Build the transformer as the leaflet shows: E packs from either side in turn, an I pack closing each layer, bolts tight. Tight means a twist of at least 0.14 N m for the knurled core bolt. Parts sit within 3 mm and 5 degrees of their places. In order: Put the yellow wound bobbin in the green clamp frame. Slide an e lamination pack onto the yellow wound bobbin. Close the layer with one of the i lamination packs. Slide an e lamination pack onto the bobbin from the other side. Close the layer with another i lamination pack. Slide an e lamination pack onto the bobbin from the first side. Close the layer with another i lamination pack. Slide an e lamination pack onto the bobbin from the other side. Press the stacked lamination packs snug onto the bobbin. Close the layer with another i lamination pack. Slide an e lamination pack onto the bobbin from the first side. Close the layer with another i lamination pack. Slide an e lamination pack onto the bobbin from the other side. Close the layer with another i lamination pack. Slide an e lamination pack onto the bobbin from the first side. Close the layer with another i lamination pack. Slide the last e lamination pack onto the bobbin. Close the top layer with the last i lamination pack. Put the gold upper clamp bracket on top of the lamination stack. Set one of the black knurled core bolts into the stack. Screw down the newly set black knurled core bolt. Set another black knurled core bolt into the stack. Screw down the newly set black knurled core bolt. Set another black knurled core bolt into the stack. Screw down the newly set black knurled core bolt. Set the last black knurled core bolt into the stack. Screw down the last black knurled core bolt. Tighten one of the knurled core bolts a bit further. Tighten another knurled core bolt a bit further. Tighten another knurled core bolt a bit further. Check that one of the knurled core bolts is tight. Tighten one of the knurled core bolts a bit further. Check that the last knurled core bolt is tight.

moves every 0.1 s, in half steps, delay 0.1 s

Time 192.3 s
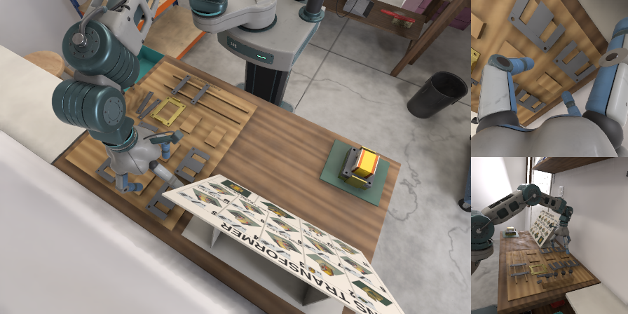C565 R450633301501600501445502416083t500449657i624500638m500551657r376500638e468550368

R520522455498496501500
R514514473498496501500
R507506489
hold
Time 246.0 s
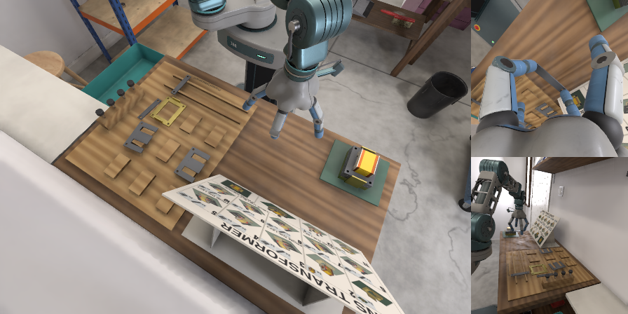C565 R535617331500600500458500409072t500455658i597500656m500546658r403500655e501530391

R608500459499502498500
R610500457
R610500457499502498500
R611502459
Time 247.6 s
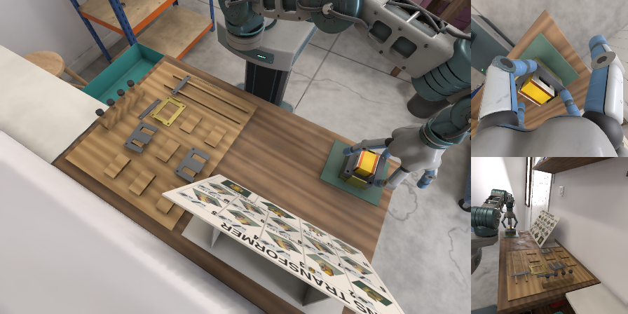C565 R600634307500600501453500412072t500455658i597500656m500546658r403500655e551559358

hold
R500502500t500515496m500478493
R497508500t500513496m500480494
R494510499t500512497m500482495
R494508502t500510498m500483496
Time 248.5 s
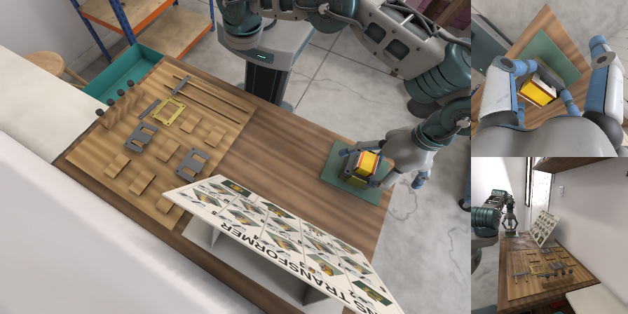C565 R598637307500600500453500412072t500456657i597500656m500547658r403500655e549559359

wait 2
Rt500507498i503500499m500488497r497500499
Rt500501499i512500494m500495498r487500493
Rt500494500i522500487m500503499r484500491
Rt500492501i519500487m500506500r481500487
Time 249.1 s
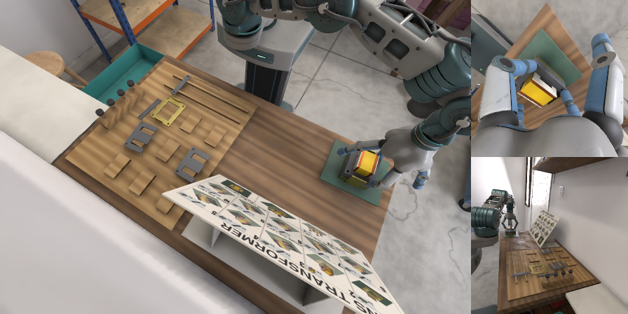C565 R598637307500600500453500412072t500455657i604500653m500546657r396500652e549559359

Rt500492500i516500487m500508500r483500488
Rt500496500i508500493m500505500r489500492
Ri505500495m500502500r494500495
Ri502500498
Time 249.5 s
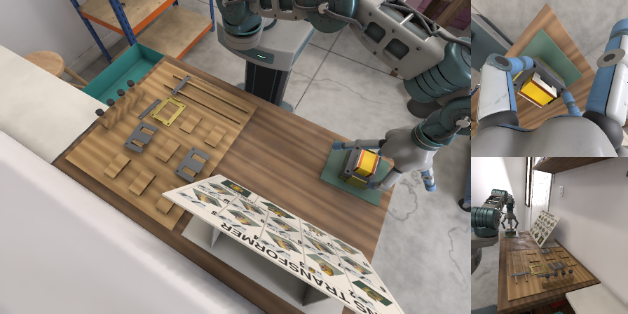C565 R598637307500600500453500412087t500447657i623500639m500553657r377500639e549559359

Rr499500499
hold
R500492500
R498480501
R498472501
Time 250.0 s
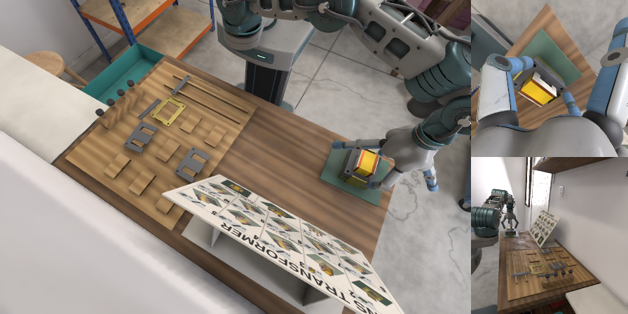C565 R598636307500600500453500412087t500447657i624500638m500553657r376500638e549559359

R500472500
R500478500
hold
hold
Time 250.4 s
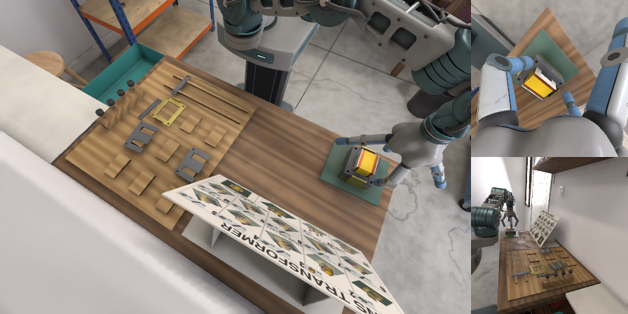C565 R598630307500600500453500412087t500447657i624500638m500553657r376500638e549556359

R500500500
hold
R500498500
R499492498
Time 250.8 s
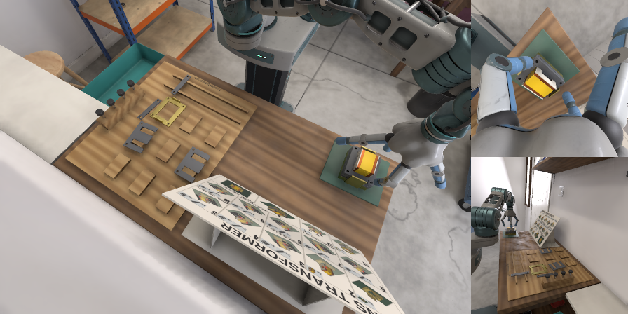C565 R598630307500600500453500412087t500447657i624500638m500553657r376500638e549556359

R500488500
R500488500
R500492500
R500496500
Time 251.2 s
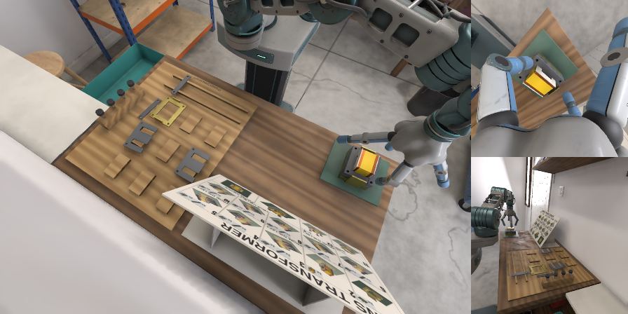C565 R598628307500600500453500412087t500447657i624500638m500553657r376500638e549555359

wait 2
Rt500498501i499500501m500502501r501500501
Rt500488503i492500507m500512503r508500507
Rt500477503i481500514m500526503r519500514
Rt500469500i474500517m500534500r526500516
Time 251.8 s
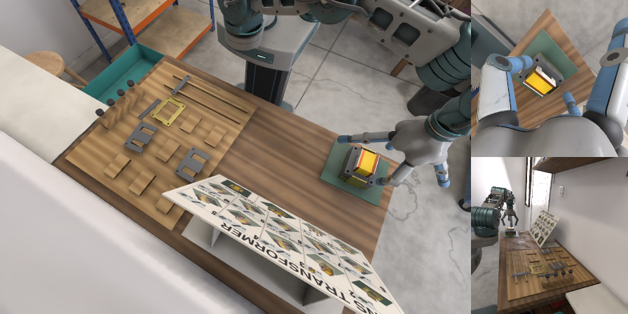C565 R598628307500600500453500412094t500443659i622500640m500556658r378500640e549555359

Rt500472497i476500513m500530497r523500513
Rm500518497
Rt500492498i493500503m500508498
hold
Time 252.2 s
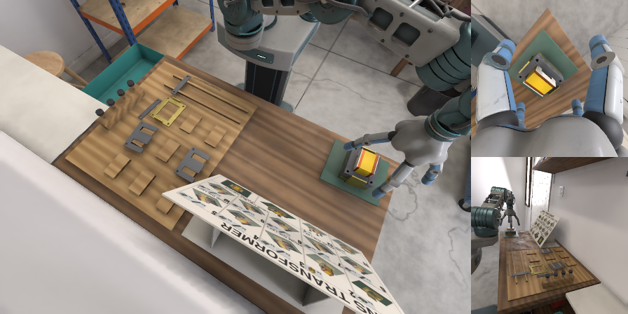C565 R598628307500600500453500412160t500409658i596500656m500591658r404500656e549555359

hold
R491492502t500512500i487500500m500488500r513500500
R481486505
R455478508t500511500i489500500m500489500r511500500e460486511
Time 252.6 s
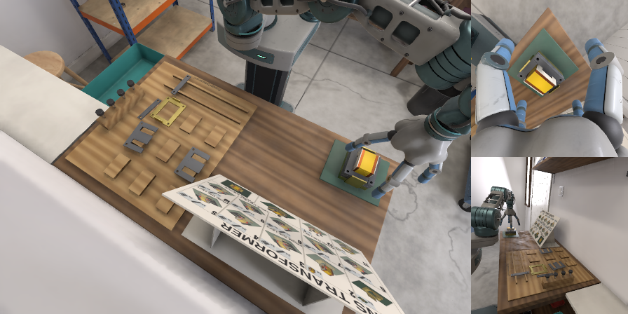C565 R597627307500600500453500412155t500413658i588500658m500587658r412500658e548555360

R432476511t500511499i489500499m500490499r511500499e441476519
R406482514500500500500t500512500i488500500m500490499r511500500
R393492520500498500500t500512500i488500500m500490500r511500500
R384500522t500512500i488500500m500489500r512500500
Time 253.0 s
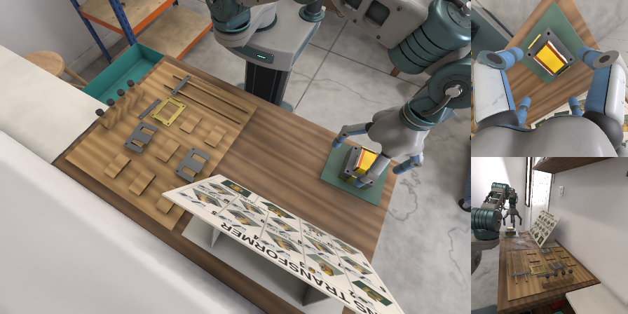C565 R581623310500600500453500412127t500428657i573500657m500574658r426500658e537549364

R381504522t500512500i488500500m500488500r512500500
R384506522501498502500t500512500i488500500m500489500r511500500
R385508521t500512500i488500500m500489500r512500500
R385506521t500505500i490500500m500488500r511500500e429484537
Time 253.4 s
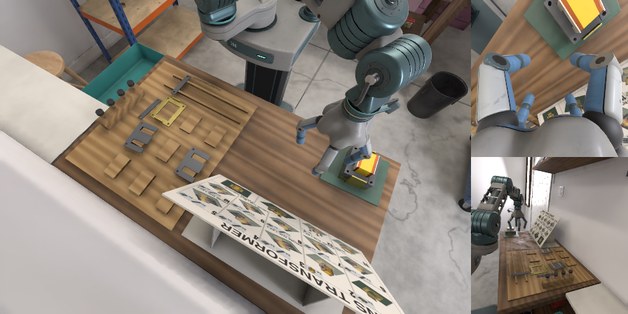C565 R556624315500600499455499411099t500443658i559500658m500561658r439500658e519542372

R383506520t500504500i495500500m500495500r505500500
R381506522502498499500i496500500m500495500r505500500
R383506520t500503499i496500499m500497499r504500499
R383506520t500508499i488500498m500488498r512500498
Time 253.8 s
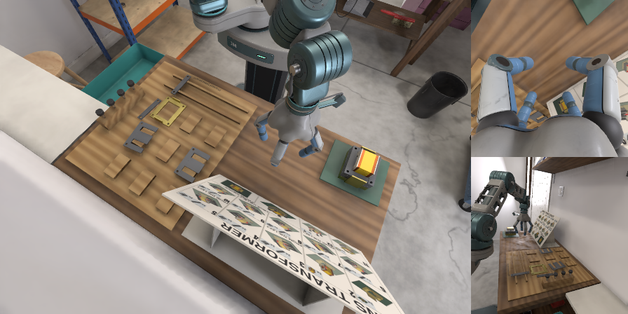C565 R530626319501600500456500410086t500448658i552500658m500553658r447500658e503537381

R383506520501498502500t500501500i499500500m500498500r501500500
R383506520t500498501i502500501
R384508522
R385508521t500498500
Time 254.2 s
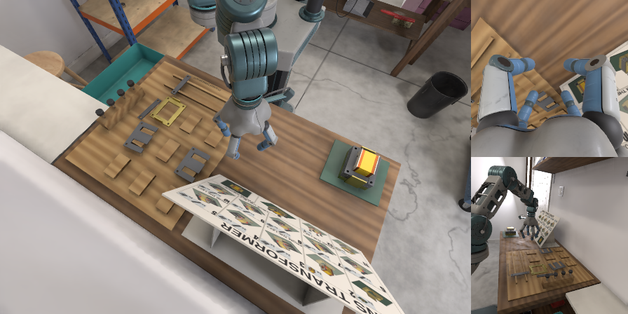C565 R505627324500600500457500410080t500450658i549500657m500549657r451500657e491534388

R385508521e450506527
R385510521501498502500i501500500e453504528
R385510523e454504519
R385508521500498500500
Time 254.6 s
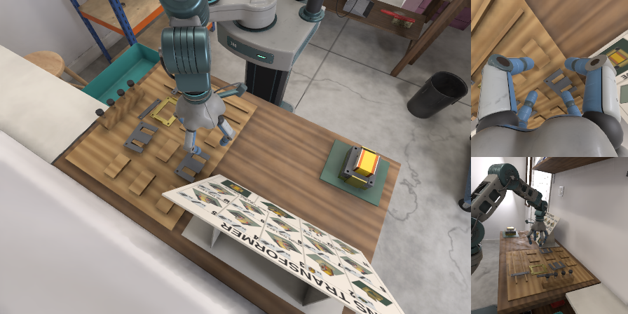C565 R480629329500600500458500409082t500449657i550500658m500550658r450500658e480534394

R384504519
R384506522
R384508519
R387512519500498503500
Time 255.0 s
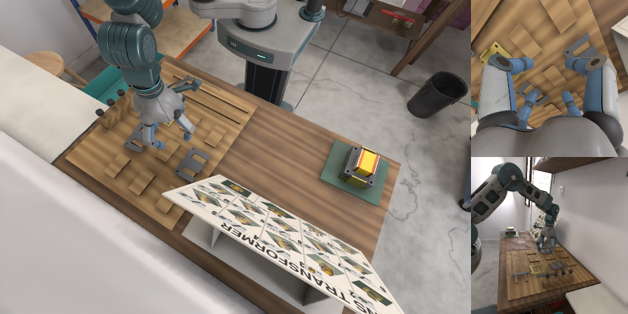C565 R451631334501600500458500409082t500449657i551500658m500550658r450500658e466535397

R394516519
R412524515
R432528511500500500500
R457526507e477524500
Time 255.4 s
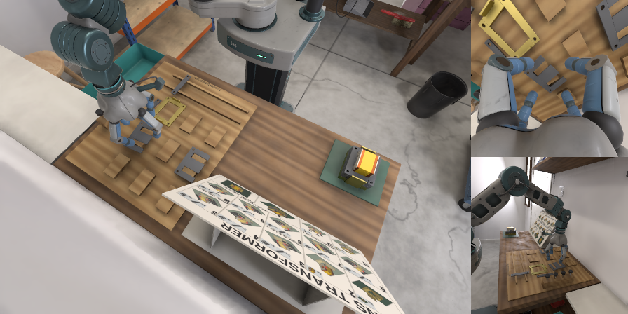C565 R433635337500600500459500409082t500449657i551500658m500550658r450500658e459538397

R478518505
R493510503
hold
R500500500
